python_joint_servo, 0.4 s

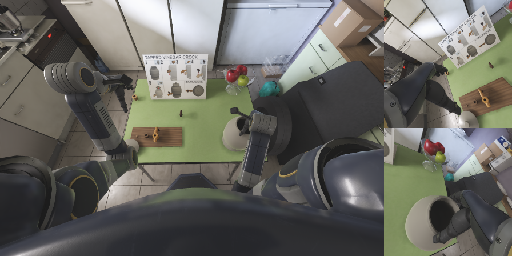R joints 55 -12 -39 123 -18 -78 16, 378 -300 214, 0 0 -100, 80 -60 0, 96, tips 20 -14 122, 19 109 123, 3 106 125, -13 101 122, -28 101 104. L joints 16 31 -6 120 10 -114 -2, 455 242 371, 0 0 -100, -100 0 0, 96, tips 15 12 123, 21 -106 124, 4 -106 125, -13 -107 122, -28 -104 102. Torso joints 712. Base. Camera 94 -3 793, 44 -3 -90, -6 -100 0
right.servo_j([0.957, -0.211, -0.685, 2.151, -0.321, -1.359, 0.281])
right.gripper.move(0.096)
right.move_thumb(0.020, -0.014, 0.122)
right.move_index(0.019, 0.109, 0.123)
right.move_middle(0.003, 0.106, 0.125)
right.move_ring(-0.013, 0.101, 0.122)
right.move_little(-0.028, 0.101, 0.104)
left.servo_j([0.275, 0.548, -0.113, 2.096, 0.169, -1.993, -0.038])
left.gripper.move(0.096)
left.move_thumb(0.015, 0.012, 0.123)
left.move_index(0.021, -0.106, 0.124)
left.move_middle(0.004, -0.106, 0.125)
left.move_ring(-0.013, -0.107, 0.122)
left.move_little(-0.028, -0.104, 0.102)
torso.move(0.712)
base.move(0.000, 0.000, 0.000)

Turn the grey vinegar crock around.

right.servo_j([0.970, -0.198, -0.515, 2.152, 0.046, -1.339, -0.223])
right.gripper.move(0.088)
right.move_thumb(0.006, 0.018, 0.124)
right.move_index(0.021, 0.082, 0.129)
right.move_middle(0.005, 0.093, 0.126)
right.move_ring(-0.012, 0.099, 0.122)
right.move_little(-0.027, 0.100, 0.105)
left.servo_j([0.274, 0.550, -0.114, 2.094, 0.168, -1.993, -0.037])
